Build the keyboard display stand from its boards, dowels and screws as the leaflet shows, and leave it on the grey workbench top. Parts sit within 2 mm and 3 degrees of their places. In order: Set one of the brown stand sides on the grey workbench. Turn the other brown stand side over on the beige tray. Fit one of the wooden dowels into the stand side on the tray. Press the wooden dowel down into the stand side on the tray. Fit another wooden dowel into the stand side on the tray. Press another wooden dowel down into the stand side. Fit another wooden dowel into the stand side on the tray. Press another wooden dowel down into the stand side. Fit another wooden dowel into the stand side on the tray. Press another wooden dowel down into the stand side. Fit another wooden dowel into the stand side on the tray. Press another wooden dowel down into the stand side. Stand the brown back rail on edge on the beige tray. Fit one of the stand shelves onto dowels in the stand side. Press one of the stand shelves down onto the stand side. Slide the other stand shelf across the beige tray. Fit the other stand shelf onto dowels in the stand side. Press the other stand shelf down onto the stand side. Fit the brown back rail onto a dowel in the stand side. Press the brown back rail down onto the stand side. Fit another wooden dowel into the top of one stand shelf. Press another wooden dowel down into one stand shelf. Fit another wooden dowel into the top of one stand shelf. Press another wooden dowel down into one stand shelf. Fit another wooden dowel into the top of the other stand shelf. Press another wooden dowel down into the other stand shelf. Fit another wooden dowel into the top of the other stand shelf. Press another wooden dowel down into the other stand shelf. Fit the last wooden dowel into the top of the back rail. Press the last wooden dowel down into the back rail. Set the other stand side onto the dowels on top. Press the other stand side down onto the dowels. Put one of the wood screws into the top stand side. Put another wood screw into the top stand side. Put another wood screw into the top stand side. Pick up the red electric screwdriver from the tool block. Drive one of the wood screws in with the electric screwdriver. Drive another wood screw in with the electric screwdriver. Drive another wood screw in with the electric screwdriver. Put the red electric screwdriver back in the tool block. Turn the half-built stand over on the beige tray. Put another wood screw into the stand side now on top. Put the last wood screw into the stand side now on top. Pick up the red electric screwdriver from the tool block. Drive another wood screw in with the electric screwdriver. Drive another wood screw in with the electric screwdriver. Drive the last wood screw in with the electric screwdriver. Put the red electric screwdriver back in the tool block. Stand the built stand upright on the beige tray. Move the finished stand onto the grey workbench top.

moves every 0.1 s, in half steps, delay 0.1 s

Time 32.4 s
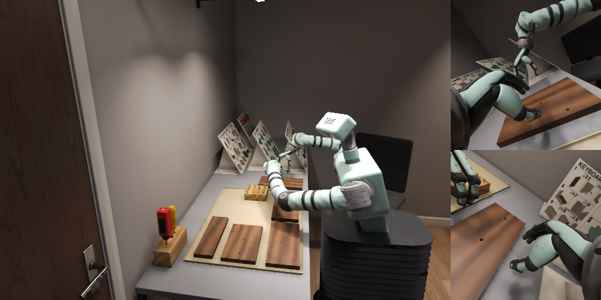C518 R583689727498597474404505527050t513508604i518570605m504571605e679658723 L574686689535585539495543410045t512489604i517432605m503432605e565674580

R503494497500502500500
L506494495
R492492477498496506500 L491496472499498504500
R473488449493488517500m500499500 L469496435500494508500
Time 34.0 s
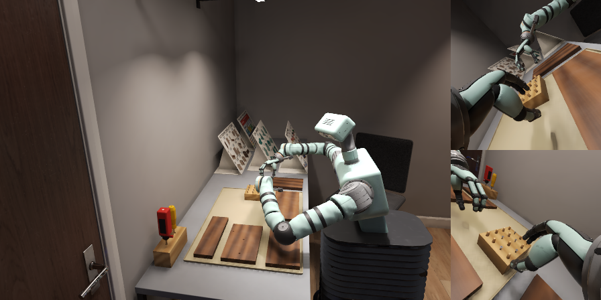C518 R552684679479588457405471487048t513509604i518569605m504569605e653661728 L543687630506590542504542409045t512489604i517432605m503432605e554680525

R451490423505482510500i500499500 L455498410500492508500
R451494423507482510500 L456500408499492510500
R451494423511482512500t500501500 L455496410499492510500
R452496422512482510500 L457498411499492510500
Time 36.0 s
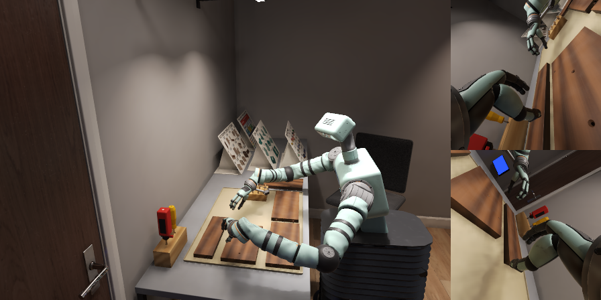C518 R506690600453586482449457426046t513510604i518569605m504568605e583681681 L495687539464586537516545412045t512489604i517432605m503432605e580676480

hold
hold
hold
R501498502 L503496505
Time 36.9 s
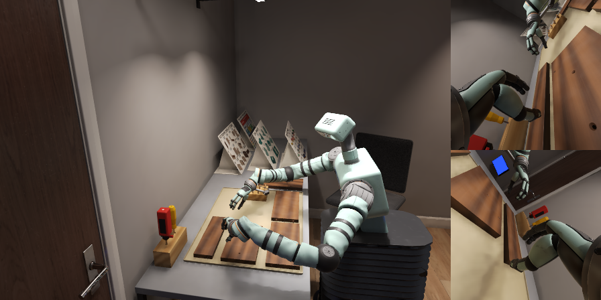C518 R506690601453586482449456426046t513510604i518569605m504568605e583682681 L495688539463586536517544412045t512489604i517432605m503432605e580676480

B500525499
B499537498
B499539498
B499533499
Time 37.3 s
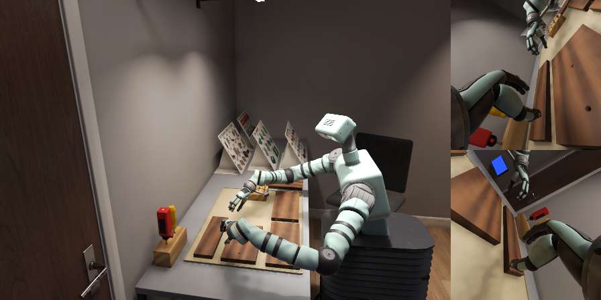C518 R504691590453586482449456426046t513510604i518569605m504568605e581682667 L492688529463586536516544412045t512489604i517432605m503432605e577676466

R504496509 B499518499
hold
hold
hold
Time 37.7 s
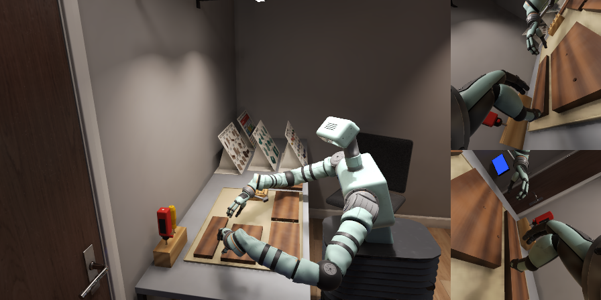C518 R503690584452586482449456426046t513510604i518569605m504568605e581682664 L491687523464586536516544412045t512489604i517432605m503432605e575675462

hold
hold
hold
hold
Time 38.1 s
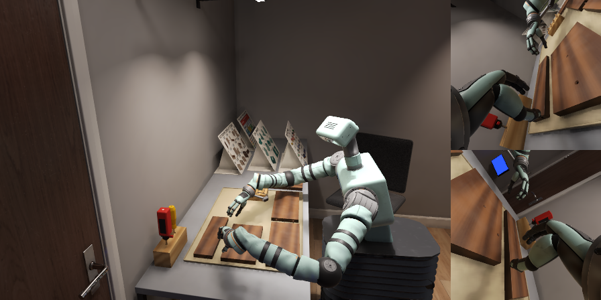C518 R503691583453586482449457426046t513510604i518569605m504568605e581682663 L491688522464586536516544412045t512489604i517432605m503432605e576676462

R491480508503494490500 L488486519493486502500
R479464507507490481500 L475480530486472504500
R483460495509500484500 L477490521480470503500
R496470484507514490500 L488506507484476499500
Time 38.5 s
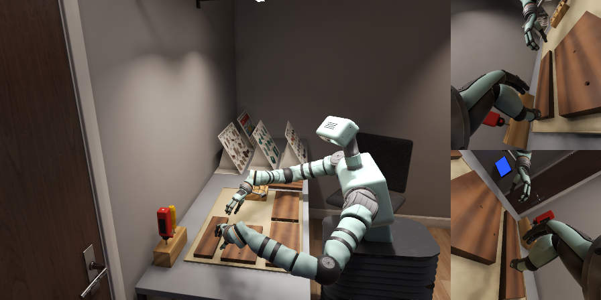C518 R500686584461591484448464423046t513510604i518569605m504568605e576672661 L487686526458588525527538412045t512489604i517432605m504432605e573671462

R513498485502516501500 L507520492497496497500
R524526495497512512500 L521528483509518496500
R524540509491498516500 L524524488515528498500
R517540521491488516500 L520514495516528501500
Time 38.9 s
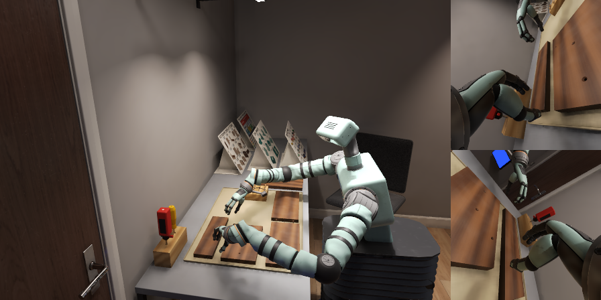C518 R502687582459590489441464428046t513510604i518569605m504568605e576675661 L488691524460589523528536411045t512489604i517432605m504432605e575673462

R510524517493490510500 L512506501512518501500
hold
L502496499
hold
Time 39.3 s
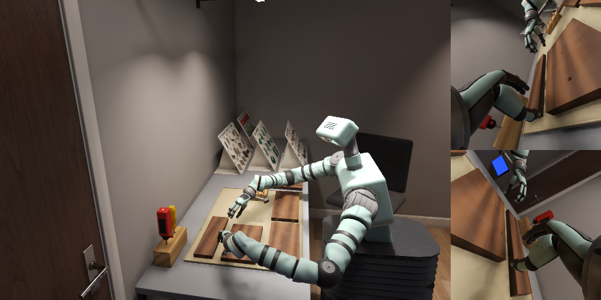C518 R504693584453586481449456426046t513510604i518569605m504568605e581681665 L491693524464586536516544412045t512489604i517432605m504432605e576678463

hold
hold
Re494482507
Re489460516
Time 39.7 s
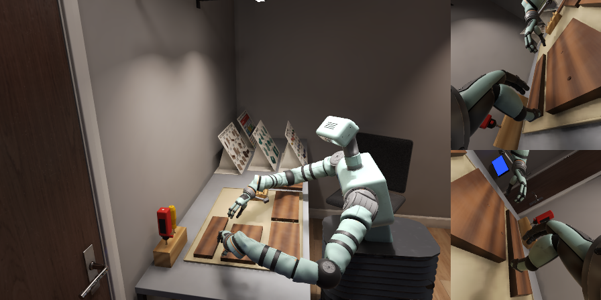C518 R504693584453586481449456426046t513510604i518569605m504568605e581680666 L491693524464586536516544412045t512489604i517432605m504432605e576678463

Re487448517
Re487446515
hold
R501496502
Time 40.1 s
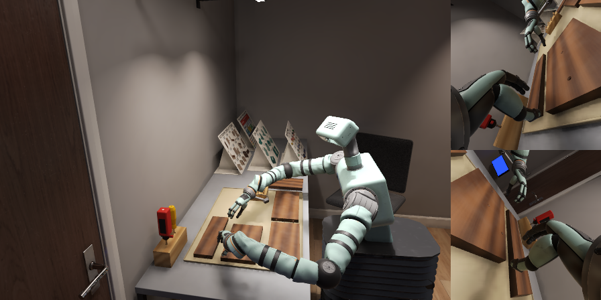C518 R504693584452586482449456426046t513510604i518569605m504568605e579671669 L491693524464586536516544412045t512489604i517432605m504432605e576678463

hold
hold
R502510499 L503512503
R502526494501500502500 L503528505
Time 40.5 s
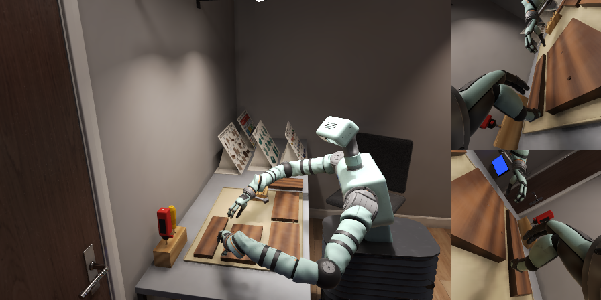C518 R504694584453586481449456426046t513510604i518569605m504568605e579671669 L491694524464586536516544412045t512489604i517432605m504432605e576679463

R500528494 L501530504
R501524498 L501524502
R502520501 L504520501
R502516499 L503516503
